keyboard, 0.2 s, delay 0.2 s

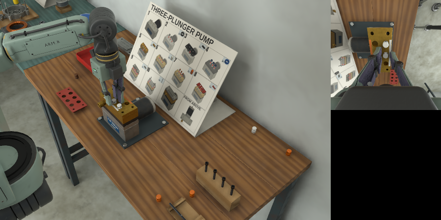R -162 683 775, 0 100 0, -78 0 -63, 22. Base. Camera 826, -1 69 72, 100 1 0

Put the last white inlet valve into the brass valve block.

> d27 r11 s8 k1 q3 l1 z4
